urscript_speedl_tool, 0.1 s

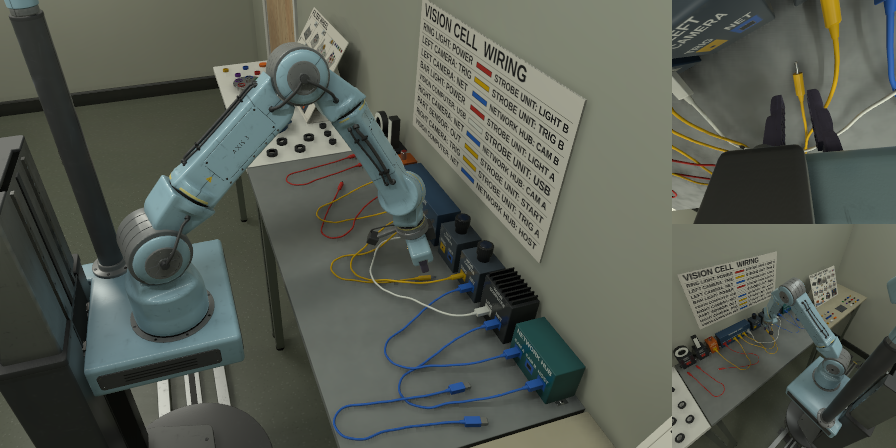R 182 813 936, 29 96 4, 10 1 -99, 23. Base. Camera 863, -1 61 80, 100 1 0

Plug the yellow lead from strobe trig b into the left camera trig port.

speedl(in_tool([-0.001, 0.022, 0.020, 0.00, 0.00, 0.00]), a=5)
rq_move(186)
set_base([0.000, 0.000, 0.00])
